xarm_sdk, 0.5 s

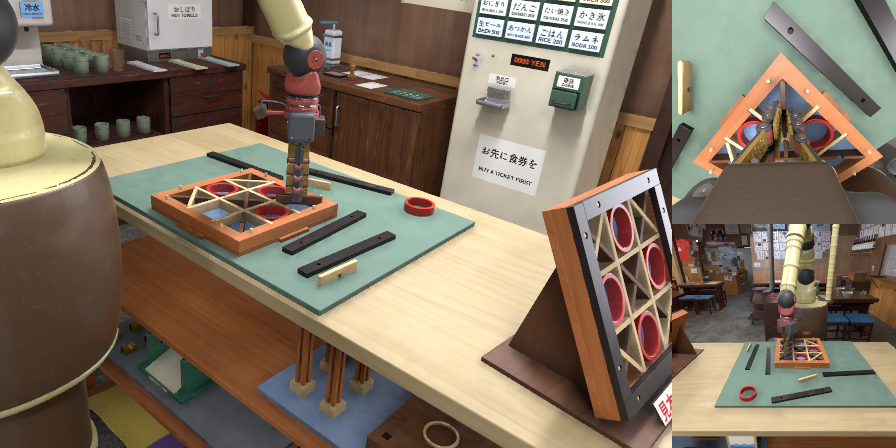R 552 -143 65, 0 0 -100, -71 -71 0, 7. Base. Camera -249 -889 507, 71 56 -42, 65 -76 8
arm.set_servo_cartesian([552.4, -143.1, 65.2, -179.8, 0.0, -45.0])
arm.set_gripper_position(46)
base.move(0.0, 0.0, 0.0)

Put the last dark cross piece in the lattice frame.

arm.set_servo_cartesian([552.7, -143.4, 49.6, -179.8, -0.4, -45.0])
arm.set_gripper_position(2)
